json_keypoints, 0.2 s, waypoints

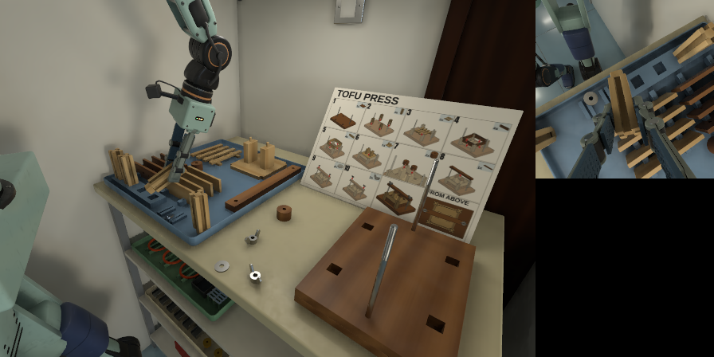R 321 223 105, -37 14 -92, -7 98 17, 27. Base. Camera 232 -384 382, 45 77 -46, 87 -49 2
{"arm": {"points": [364.7, 206.5, 215.5, 322.6, 199.8, 100.9, 319.2, 245.9, 109.0]}, "base": [0.0, 0.0, 0.000]}

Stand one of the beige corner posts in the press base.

{"arm": {"points": [378.5, 196.1, 227.7, 336.8, 196.5, 113.9, 334.4, 229.8, 120.0]}, "base": [0.5, 0.3, 0.000]}
